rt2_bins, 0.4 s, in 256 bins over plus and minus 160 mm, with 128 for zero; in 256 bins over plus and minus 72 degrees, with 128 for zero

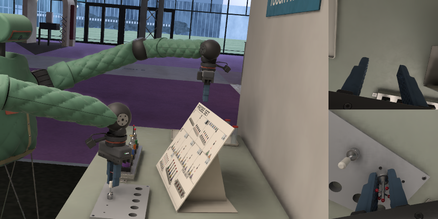R 752 -298 889, 0 0 -100, -90 43 0, 16. L 873 327 1092, 0 0 -100, 30 -95 0, 46. Base. Camera 1300 -1466 1375, -32 93 -19, 94 34 8

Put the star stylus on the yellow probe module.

0 114 182 165 128 128 167 255 128 128 128 128 128 128 149 128 128 128
